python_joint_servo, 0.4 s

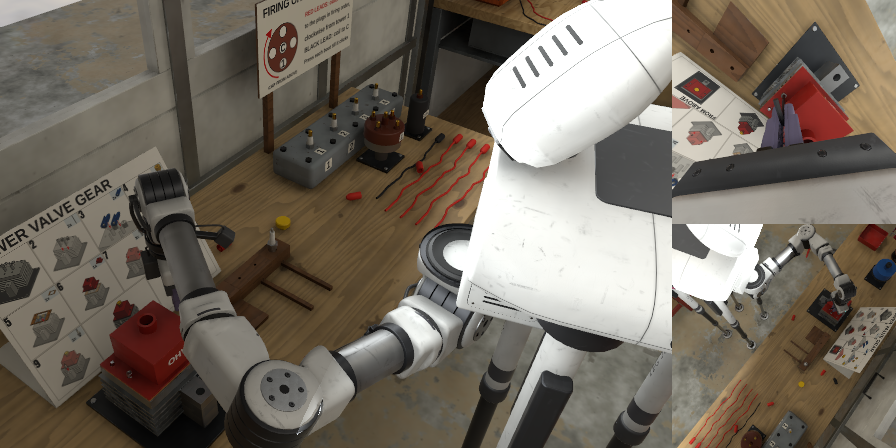R joints -67 101 76 112 74 98 91, 675 69 190, 0 0 -100, -66 76 0, 4. Torso joints 643. Base. Camera 256 667 957, 20 -74 -64, -95 -30 5
arm.servo_j([-1.166, 1.771, 1.332, 1.955, 1.295, 1.707, 1.594])
arm.gripper.move(0.004)
torso.move(0.643)
base.move(0.000, 0.000, 0.000)

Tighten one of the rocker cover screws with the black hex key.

arm.servo_j([-1.156, 1.733, 1.312, 1.958, 1.320, 1.741, 2.546])
arm.gripper.move(0.000)
